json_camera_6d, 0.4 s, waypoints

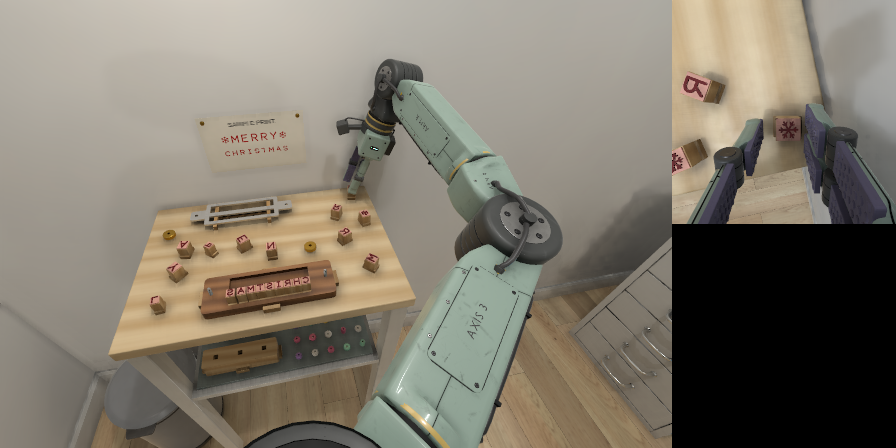R 43 -104 735, -31 68 66, 2 -69 72, 34. Base. Camera 476, 0 -73 -68
{"arm": {"position": [0.043, -0.104, 0.735], "rotation": [-0.952, -0.235, -0.198, 0.021, -0.692, 0.722], "gripper": 0.034}, "base": [0.000, 0.000, 0.000]}

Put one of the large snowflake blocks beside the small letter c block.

{"arm": {"position": [0.045, -0.094, 0.744], "rotation": [-0.952, -0.235, -0.198, 0.020, -0.691, 0.722], "gripper": 0.034}, "base": [0.000, 0.000, 0.000]}
